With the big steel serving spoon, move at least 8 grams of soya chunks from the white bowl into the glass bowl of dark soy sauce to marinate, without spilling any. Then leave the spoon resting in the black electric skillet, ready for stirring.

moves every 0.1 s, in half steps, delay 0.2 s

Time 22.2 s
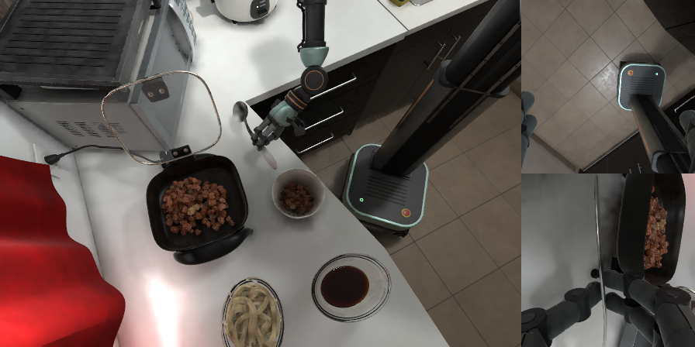C567 R489678347435560453451420466000t500488643i512502644m488503645e531584427 L711596285500600500405500532126t500575645i512426647m488426647e777524326

R504492493494502499500
R512482481488504497500i500485492
R518472467479508496500
R526464455469512493500
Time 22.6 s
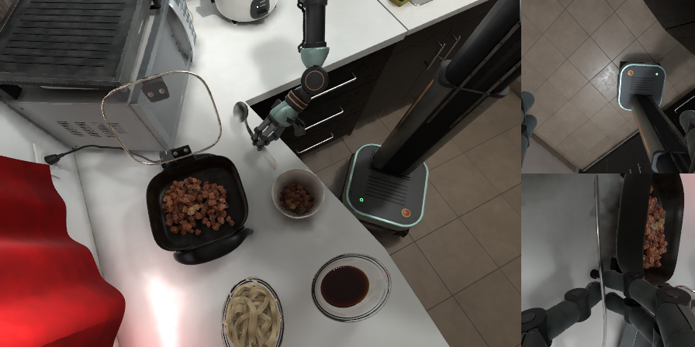C567 R489677345435559453450420468000t500488643i512502644m488503645e531584427 L711596284500600500405500532126t500575645i512426647m488426647e777524326

R531456449465510492500
R539452449464508494500
R544448447461506495500
R551442447459504494500
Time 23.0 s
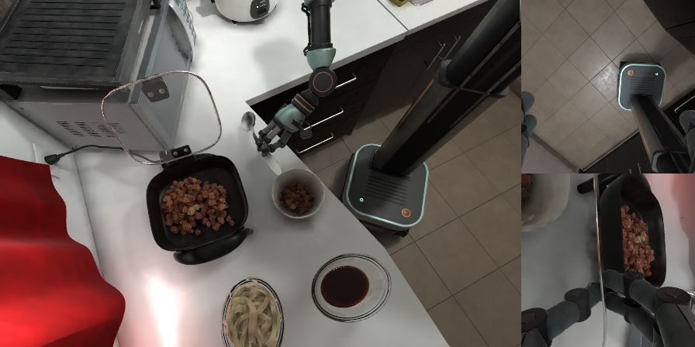C567 R494669336434552445444418489000t500488643i512502644m488503645e533588429 L711596284500600500405500532126t500575645i512426647m488426647e777524326

R555438449459500494500
R556436455461498495500i500484491
R555434456463496496500
R553432460463496496500
